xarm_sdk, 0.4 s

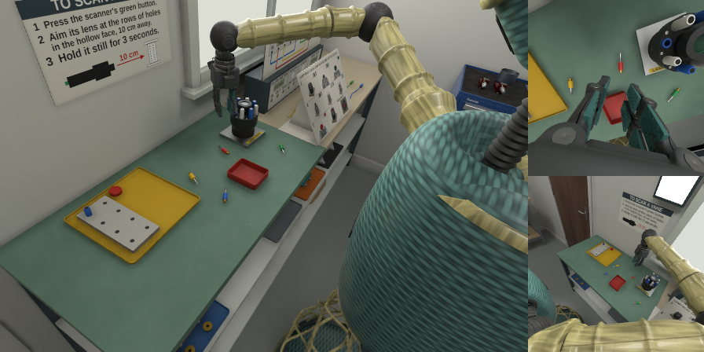R 729 -277 209, -1 -1 -100, -63 -78 1, 30. Camera 214 503 743, 30 -69 -66, -87 -48 10
arm.set_servo_cartesian([729.4, -277.0, 208.8, 179.4, 0.2, -38.8])
arm.set_gripper_position(224)

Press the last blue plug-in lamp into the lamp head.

arm.set_servo_cartesian([758.9, -176.6, 200.4, 179.8, 0.2, -46.3])
